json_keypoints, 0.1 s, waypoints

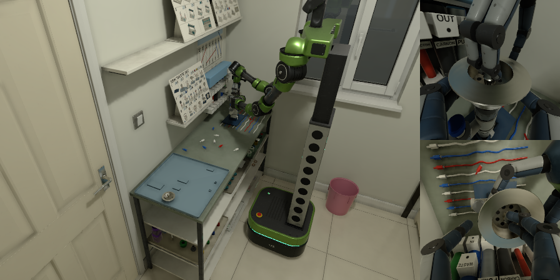R 589 -358 1030, -1 3 -100, 0 100 3, 59, tips 0 -39 146, 12 36 145, -12 39 145. L 584 -320 1000, 62 -74 -26, -76 -65 0, 69, tips 0 42 145, 12 -45 147, -12 -44 147. Base. Camera -169 1647 1980, 37 -74 -56, -89 -45 0
{"right": {"points": [590.2, -362.4, 1149.6, 588.6, -397.9, 1028.4, 588.8, -318.7, 1031.1], "thumb": [0.0, -38.9, 145.6], "index": [11.5, 35.5, 144.7], "middle": [-11.5, 39.4, 144.9]}, "left": {"points": [509.4, -232.1, 1031.3, 550.2, -349.2, 999.8, 618.2, -291.6, 999.8], "thumb": [0.0, 41.9, 145.2], "index": [11.5, -44.7, 147.0], "middle": [-11.5, -43.9, 146.9]}, "base": [0.0, 0.0, 0.000]}

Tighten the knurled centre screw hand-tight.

{"right": {"points": [587.2, -358.0, 1144.3, 582.1, -400.1, 1025.5, 589.5, -322.7, 1023.2], "thumb": [0.0, -39.1, 145.7], "index": [11.5, 36.4, 148.2], "middle": [-11.5, 35.7, 148.8]}, "left": {"points": [509.6, -232.2, 1032.1, 555.7, -344.8, 1000.4, 612.9, -296.6, 1000.7], "thumb": [0.0, 25.0, 142.3], "index": [11.5, -29.4, 145.6], "middle": [-11.5, -29.5, 145.6]}, "base": [0.0, -0.6, 0.000]}
